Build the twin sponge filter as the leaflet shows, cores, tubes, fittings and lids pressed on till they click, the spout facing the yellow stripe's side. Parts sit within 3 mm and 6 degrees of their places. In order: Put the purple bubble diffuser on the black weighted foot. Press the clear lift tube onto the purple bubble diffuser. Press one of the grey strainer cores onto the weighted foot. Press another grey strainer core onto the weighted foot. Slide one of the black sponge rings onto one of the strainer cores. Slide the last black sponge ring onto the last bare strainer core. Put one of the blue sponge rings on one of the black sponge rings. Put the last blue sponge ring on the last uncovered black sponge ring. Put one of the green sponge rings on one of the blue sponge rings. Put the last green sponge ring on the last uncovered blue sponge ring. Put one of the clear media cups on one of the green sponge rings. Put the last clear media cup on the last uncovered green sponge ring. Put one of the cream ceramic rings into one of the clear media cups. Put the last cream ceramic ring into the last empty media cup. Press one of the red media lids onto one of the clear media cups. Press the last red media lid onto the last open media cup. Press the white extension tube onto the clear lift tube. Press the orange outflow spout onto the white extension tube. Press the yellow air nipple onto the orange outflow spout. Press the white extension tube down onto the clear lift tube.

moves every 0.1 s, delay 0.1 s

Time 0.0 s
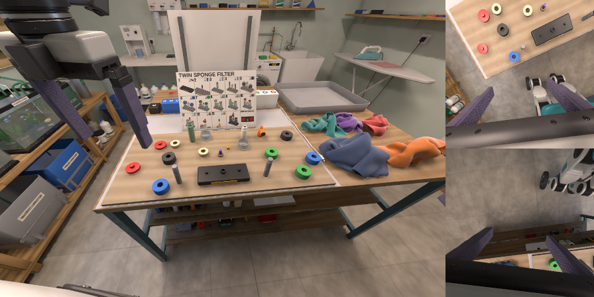C543 R624568282500600500402500519128e633517209 L446549310500600500598500481128e390482260 E511543

hold
R500497500 L500497500
R500491500e500491500 L500491500e500491500
R500486500e500485500 L500486500e500484500
R500486500e500485500 L500486500e500484500
R500493500e500492500 L500492500e500492500
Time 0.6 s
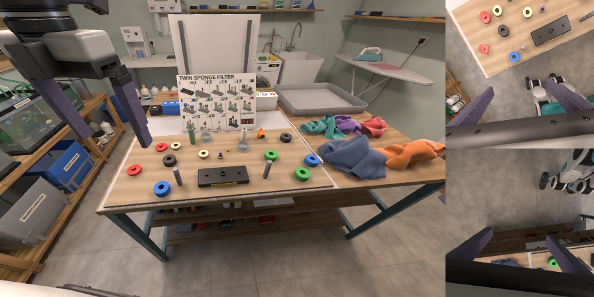C543 R624567282500600500402500519128e633517209 L446548310500600500598500481128e390483260 E511543

L500498500
R500500500
hold
hold
L491506489
L482514477
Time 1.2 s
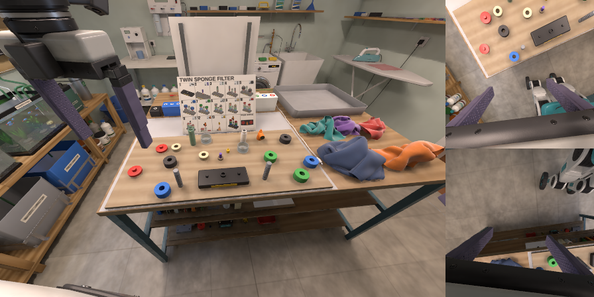C543 R624568282500600500402500519128e633516209 L446548310500600500598500481128e390482260 E511543

L475518470
L472519467
L472520465
L473520466
L477516472e476554492
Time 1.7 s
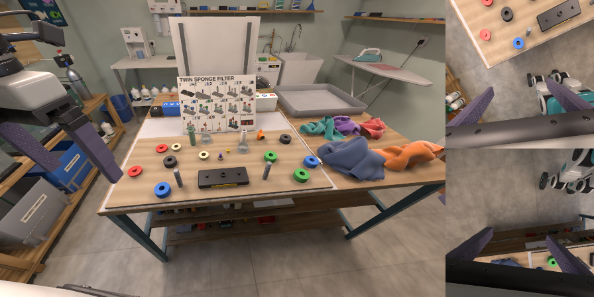C543 R624568282500600500402500519128e633516209 L433558294501600501598499481128e372500250 E511543

L483512479e485545497
L490508488e493526499
hold
hold
hold
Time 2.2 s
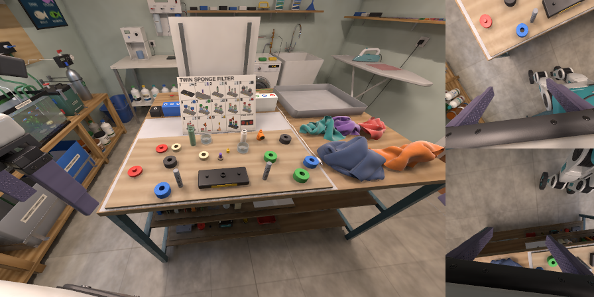C543 R624568282500600500402500519128e633516209 L426564285501600501598500481128e365521248 E511543

B500500502
B500500511
B500500526
R499500501 L499500499 B500500540
B501500552
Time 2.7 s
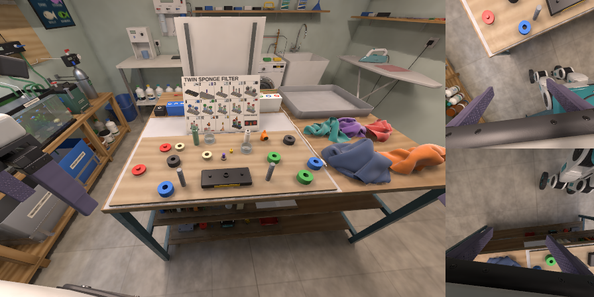C543 R624568282500600500402500519128e633516209 L425564285500600500598500481128e365521248 E510543

B501500561
R500500501 B500500567
B500500570
L499500499 B501500569
B501500565
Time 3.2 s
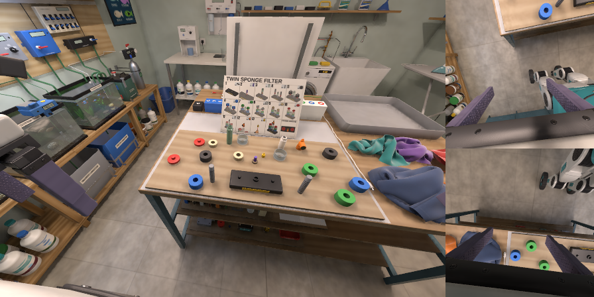C543 R624568282500600500402500519128e633516210 L425564285500600500598500481128e365522248 E511543

B500500558
B500500548
B500500535
B500500520
R501500499 L501500501 B502500508
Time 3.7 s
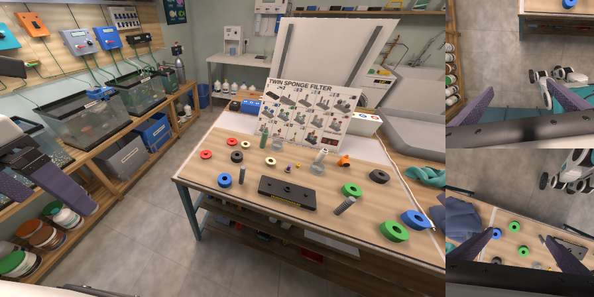C543 R624568282500600500402500519128e633516211 L425564284500600500598500481128e364522247 E511543

R501500498 B511500503
B525500506
B539501512
B549501516
B555501517
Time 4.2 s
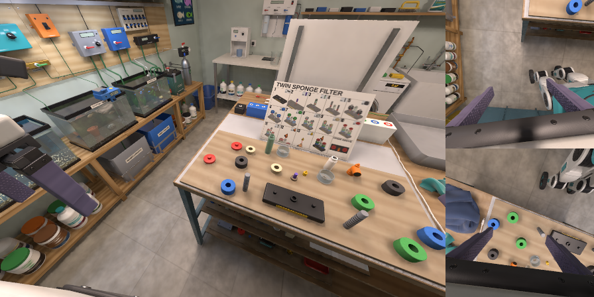C542 R624568282500600500402500519128e633517210 L425564285500600500598500481128e365521248 E511543

B556501517
B553501517
L500500500 B546500514
B534500511
B519500506
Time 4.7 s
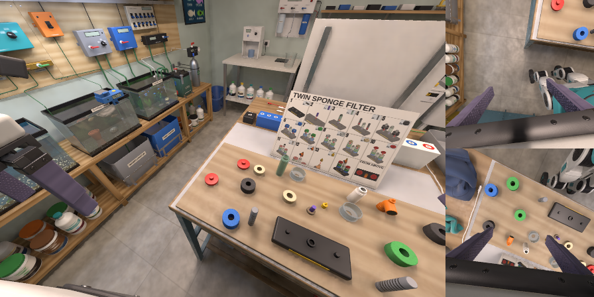C543 R624568282500600500402500519128e633516209 L425564285500600500598500481128e365521247 E511543

hold
hold
hold
hold
hold
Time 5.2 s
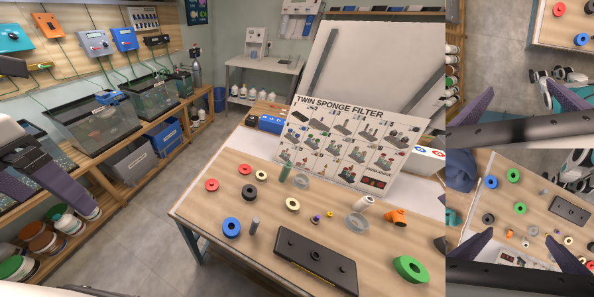C543 R624568282500600500402500519128e633516209 L425564285500600500598500481128e365521248 E511543

hold
hold
E495500
E474501
E441502
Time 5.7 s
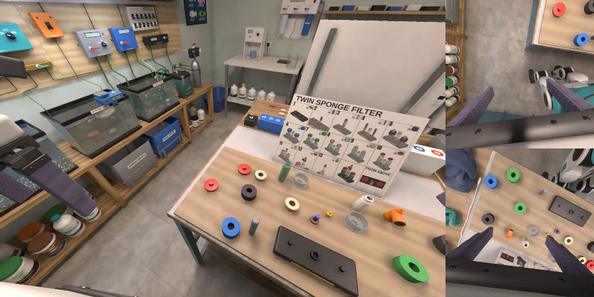C543 R624568284500600500402500518128e633516211 L425564284500600500598500482128e364521246 E510543

E409503
E389504
E387504
E405503
E437502
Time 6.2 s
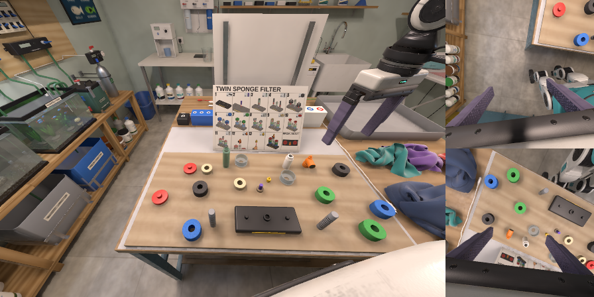C544 R582567337500600500405500467128e626516278 L408564240500600500595500533128e374520178 E481544

hold
hold
hold
hold
hold
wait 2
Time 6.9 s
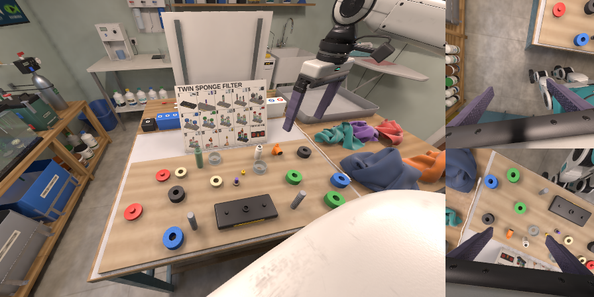C544 R563567349500600500412500453128e616516298 L407563225500600500588500547128e384520158 E471544

hold
R499499502502500500500
R497499505504500500500
R494498508506500501500
R492496510508500501500
R491494512511499501500
R489492514514499502500
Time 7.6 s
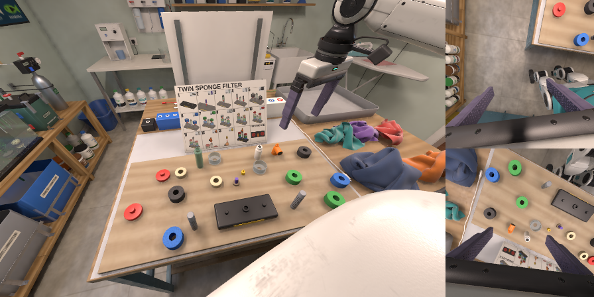C544 R561567352499600507412503453128e616516298 L407563225500600500588500547128e384520158 E471544

R485490517516500503500
R483487519517500504500
R481484519519500505500
R480481519520500506500e504503495
R480480518520502508500e504503495
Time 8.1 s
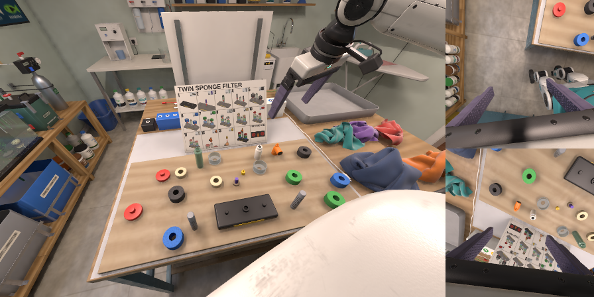C544 R554561361495593535412512455128e618518296 L407563225500600500588500547128e384520158 E471544

R482481517519504509500e505507496
R484485515518506511500e505512497
R488490514515509513500e506514497
R492495512511511515500e505515498
R494501510508511516500e504515498
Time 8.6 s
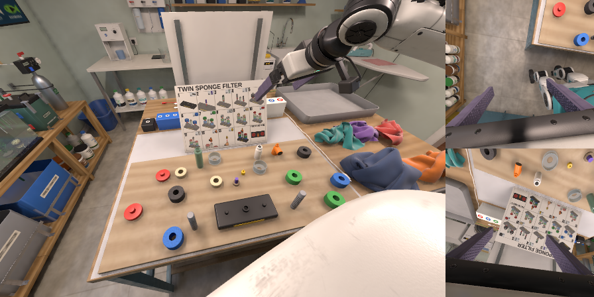C544 R544551371485571569405510469128e620521294 L407563225500600500588500547128e384520158 E471544

R495506509507512517500e503516499
R495508508505513518500e503519501
R493510506504512519500e501518502
R490511504503511520500e501516502
R485509502503509522500e498517504
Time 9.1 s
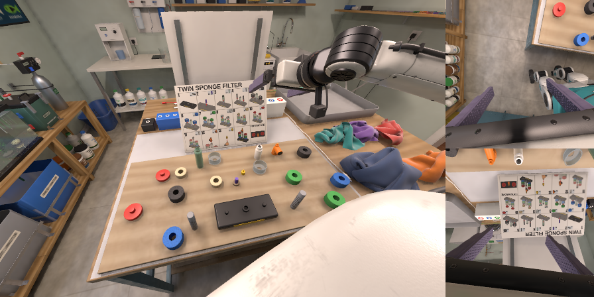C544 R540554375482556581402480492128e622530294 L407563225500600500588500547128e384520158 E471544

R479508500503507523500e499518503
R473505498503503522500e497517505 Le499501501
R464501497504498521500e496516508
R453496496507490517500e494515509
R446492496511480508500e493512508
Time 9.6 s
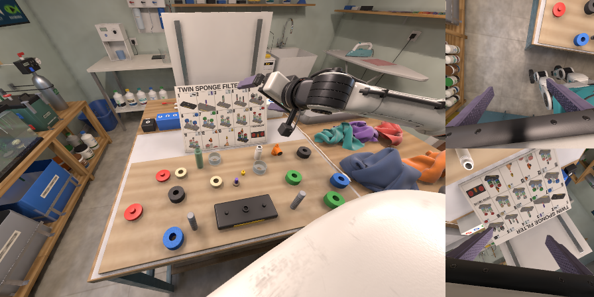C544 R529558376471542586417445499128e620540297 L407564225500600500588500547128e384521158 E471544

R445488496516473499500e494510506
R450485495521472492500e495506506
R457484494526473488500e495503506
R464483493530474487500
R469483491532475487500
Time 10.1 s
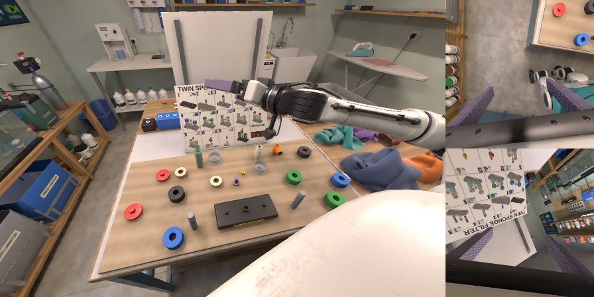C544 R499550373432516571431455444128e616546302 L407563225500600500588500547128e384520158 E471544

R474483488535477488500
R479483485537479490500
R484484482538480493500
R487485478539481495500e495504505
R491488475540483497500e494502506
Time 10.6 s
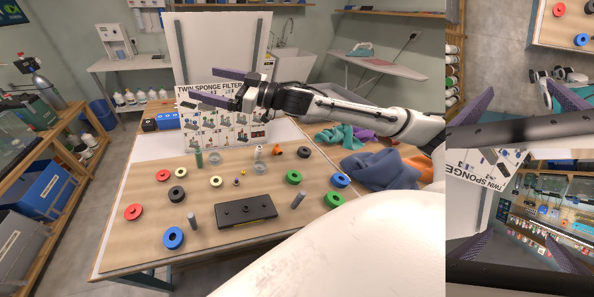C544 R486541366410497543457513411128e614547304 L407564225500600500588500547128e384520158 E471544

R494487472542484500500e493502507
R497490467543484502500e493502507
R499493462543483504500e491500509
R500497455543481505500e490499510
R500503446545478504500e488497512
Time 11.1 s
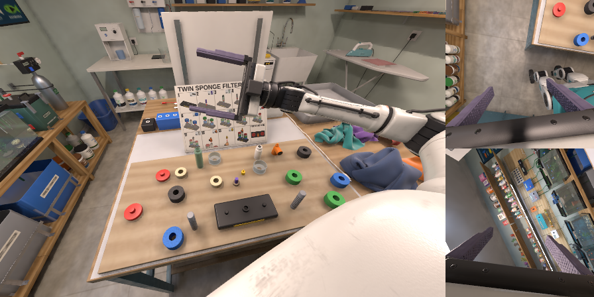C544 R482535348402480496485583446128e610547308 L407563225500600500588500547128e384520158 E471544

R500512439545475503500e486494514
R501521439542474500500e484491515
R502527446538475496500e483488515
R504532456535477493500e483487514
R508535467533479491500e484483513
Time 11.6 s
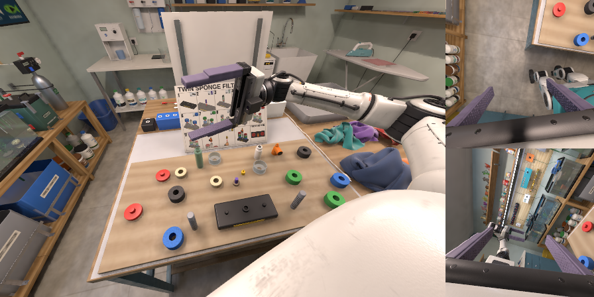C544 R482543317417504444491598520128e602543316 L407563225500600500588500547128e384520158 E471544

R512536478531481489500e485481511
R514535489529482489500e484481509
R516533498528483489500e484481509
R518529507527486488500e488481506
R520525513526488488500e490481504
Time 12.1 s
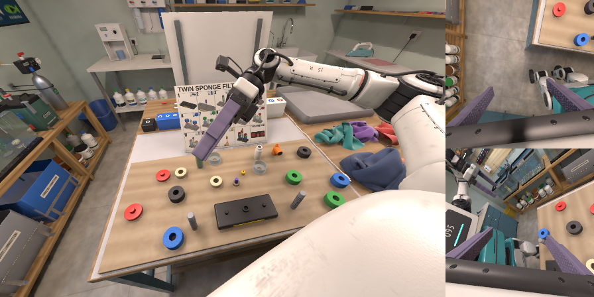C544 R489562307446555436491572569128e594534321 L407564225500600500588500547128e384520158 E471544

R520520518525488488500e490478503
R519515522523490488500e491479502
R519511524521492489500e491481501
R519507525519492489500e493482500
R517503525518494490500e492484500
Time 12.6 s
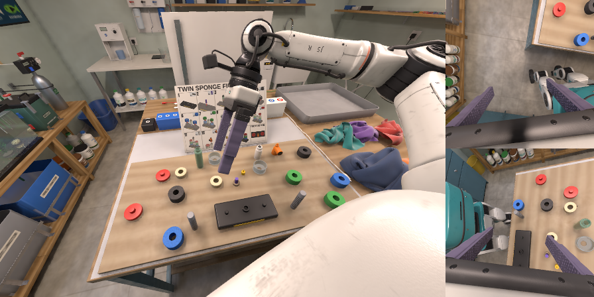C544 R499572316471586458488540591128e589523323 L407563225500600500588500547128e384520158 E471544

R515499525517495491500e494485499
R514497523515496491500e494486499
R513496520513497492500e495488499
R511496517510498493500e497489498
R509495515508498495500
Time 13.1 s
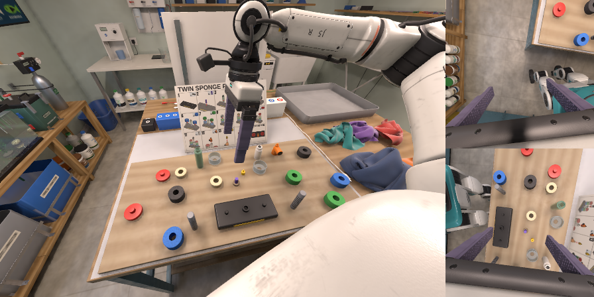C544 R508572330493599488482510598128e586515322 L407564225500600500588500547128e384520158 E471544

R508495512507498496500
R505497508505499497500
R503498505503500498500
hold
hold
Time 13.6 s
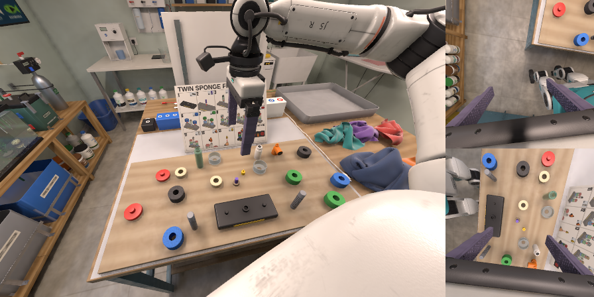C544 R512570336500600499480500598128e585512322 L407563225500600500588500547128e384520158 E471544

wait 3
R500500499
hold
hold
R500515500500500500460
R500532500500500500460
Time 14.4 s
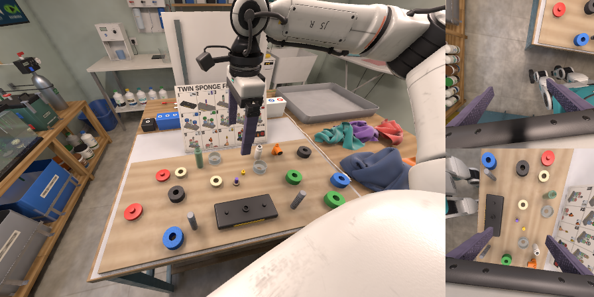C544 R512571336500600500480500598128e585512322 L407563225500600500588500547128e384520158 E471544

R500544500500500500460
R500550500501500500460e501516504
R500553500501500500460e500515504
R500551500500500500460e500515504
R500542500500500501479
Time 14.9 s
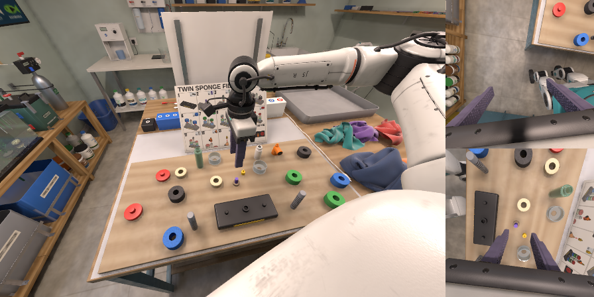C544 R512594336501600500480500598053e585520324 L407563225500600500588500547128e384520158 E471544

R500530500
R500516500
hold
hold
hold
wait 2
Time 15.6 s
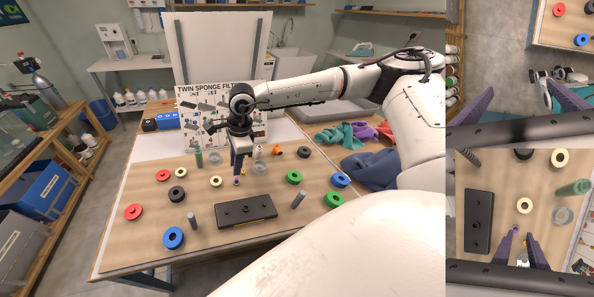C544 R512608336500600500480499598032e585525325 L407563225500600500588500547128e384520158 E471544

hold
R501499501
hold
R500500500
hold
R500503499
R503515495
R506528491
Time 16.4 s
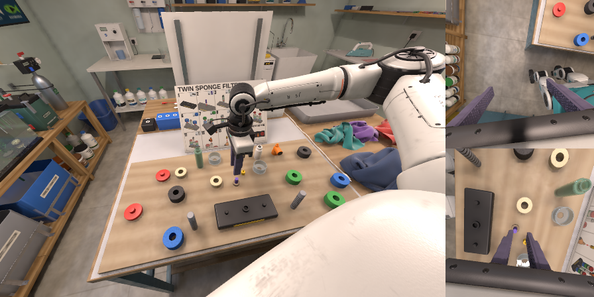C544 R512609336500600501480499598032e585525325 L407563225500600500588500547128e384520158 E471544

R505531493
R503527497500499500468
R501517499
R500506499500500500500
R500501500
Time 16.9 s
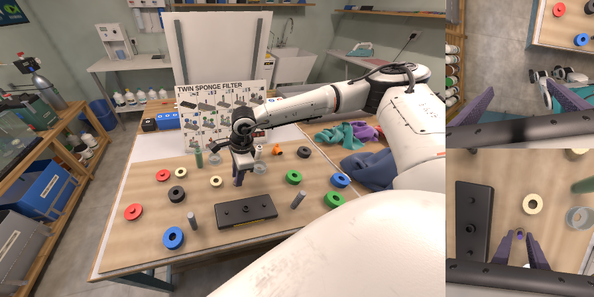C544 R514622333500600500480500598032e585531326 L407563225500600500588500547128e384520158 E471544

R500500500
hold
hold
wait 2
R500488500
R501477498
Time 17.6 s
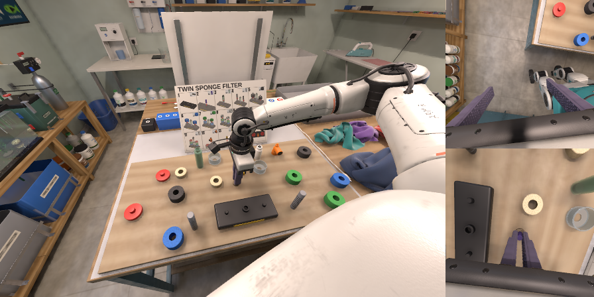C544 R514622333500600500480500598011e585531326 L407563225500600500588500547128e384520158 E471544

R503474487
R505476473e507488495
R507482464e507491495
R508490458499501499500e508494496
R509494457
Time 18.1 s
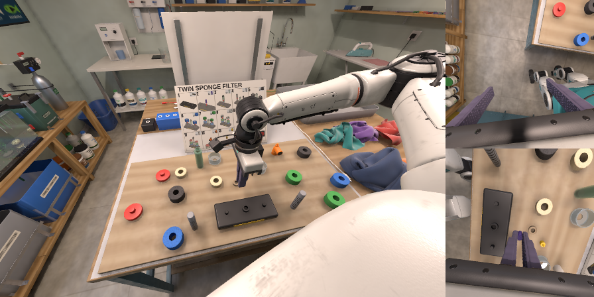C544 R516610320500600501480499598011e589526323 L407563225500600500588500547128e384520158 E471544

R508496460
R505504472
R503512485
R501510494
R500503498500500501500
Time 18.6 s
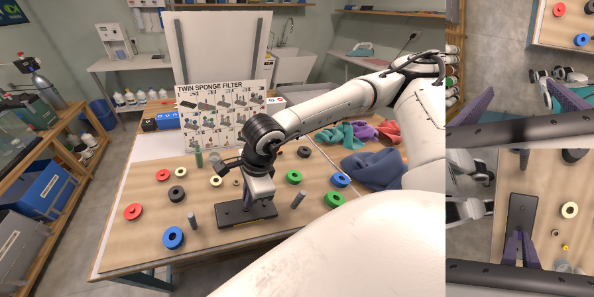C544 R520611305501600500481500598011e590526323 L407563225500600500588500547128e384520158 E471544

hold
R500500500
hold
hold
R500503500
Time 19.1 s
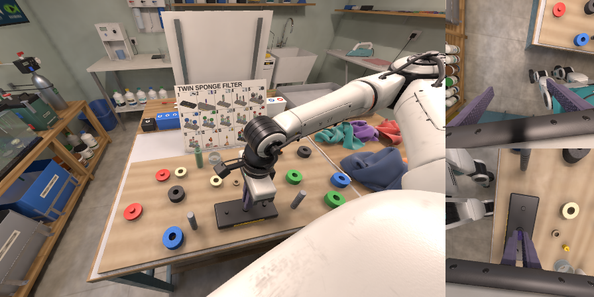C544 R519611305500600500481500598011e590527323 L407563225500600500588500547128e384520158 E471544

R500506500
R500507500
R500506500
R500506500
R500507500
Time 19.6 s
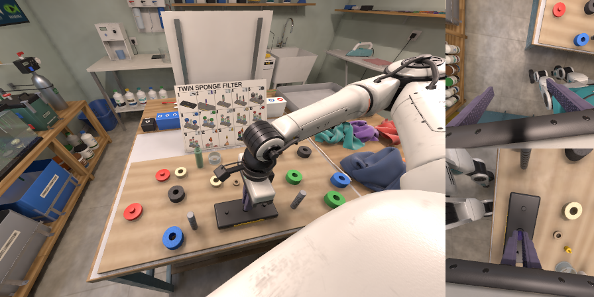C544 R520614305500600500481500598011e590528323 L407563225500600500588500547128e384520158 E471544

R500505500
R500502500
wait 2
R500500500500500500521
hold
R500501500
hold
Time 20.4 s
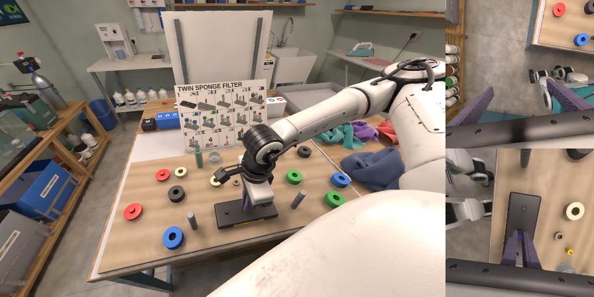C544 R519616305500600500481500598011e590529323 L407563225500600500588500547128e384520158 E471544

hold
hold
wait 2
R500487500500500500516
R498474502
R490470511e495484500
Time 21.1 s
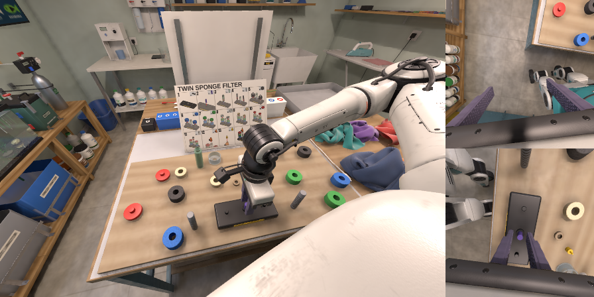C544 R520614305500600500481500598032e590528323 L407563225500600500588500547128e384520158 E471544

R482473522e486482503
R474482530
R470490534
R468493536
R468493536
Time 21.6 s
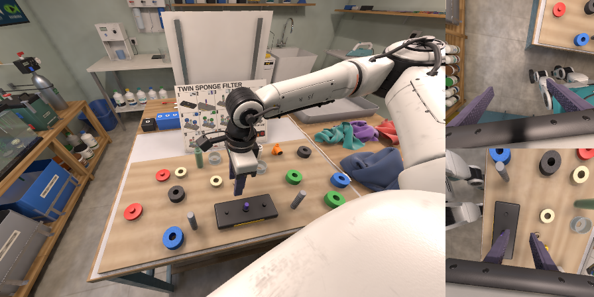C544 R509602317500600500481500598048e582521326 L407563225500600500588500547128e384520158 E471544

R468493536
R468493537
R468493536e466497505
R468493536501500500500e465496503
R469494536
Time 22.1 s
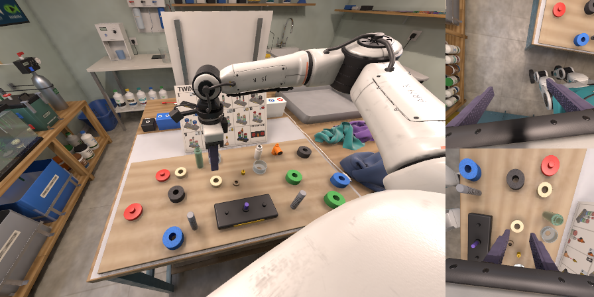C544 R491598338500600499481501598048e565521330 L407563225500600500588500547128e384520158 E471544

R470495535
R476496529
R483497521
R492498511
hold
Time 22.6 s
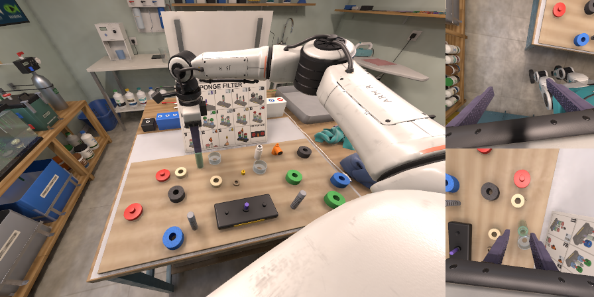C544 R477595354501600499481501598048e547522330 L407563225500600500588500547128e384520158 E471544

R500500501
hold
R500502500
R501510500
R502520501
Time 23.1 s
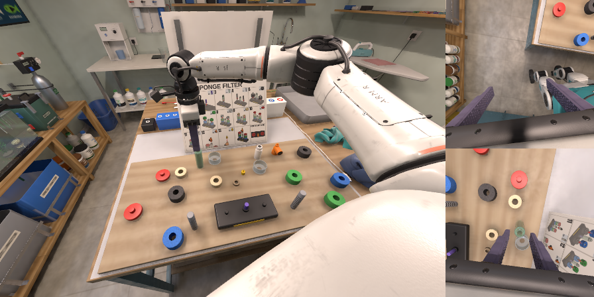C544 R476595355500600500481500598048e546522330 L407563225500600500588500547128e384520158 E471544

R502528501
R501531500
R500526500
R500518500500500500460
R500510500500500500460
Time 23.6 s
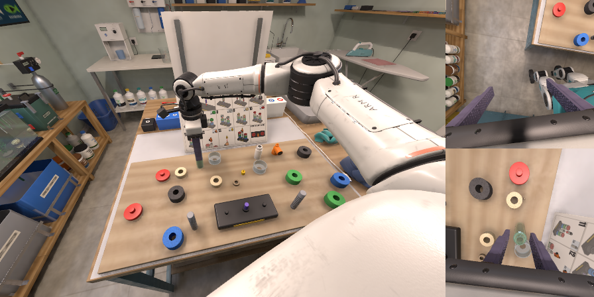C544 R477609355501600500481500598048e546528331 L407563225500600500588500547128e384520158 E471544

R500504500500500500460
hold
hold
hold
hold
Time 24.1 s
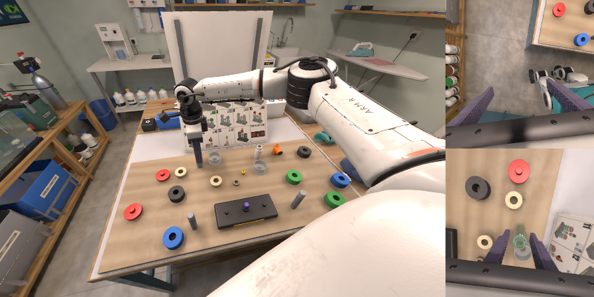C544 R477612355501600500481500598048e546530331 L407563225500600500588500547128e384520158 E471544

R500500500500500500469
hold
hold
R500487500
R502474498
R512471487
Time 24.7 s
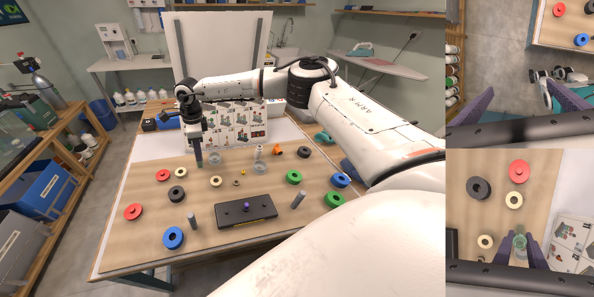C544 R477610355501600500481500598029e546529331 L407563225500600500588500547128e384520158 E471544

R522476474e530480499
R528483467
R531490464499500500500
R533493463
R533492462
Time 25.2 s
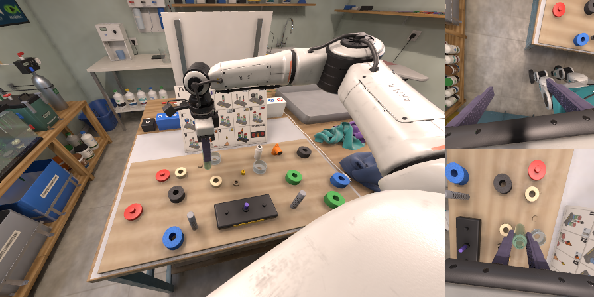C544 R488599342500600501481499598029e562521330 L407563225500600500588500547128e384520158 E471544

R532492462
R532493462
R532493462e530495490
R533493462e529494488
R533493462
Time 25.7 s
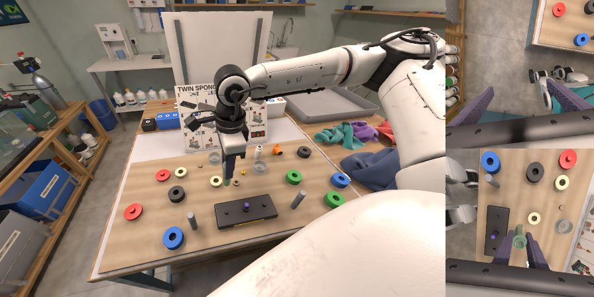C544 R504595323499600501481499598029e581518325 L407563225500600500588500547128e384520158 E471544

R531495465
R521504475
R511512486
R505510494
hold
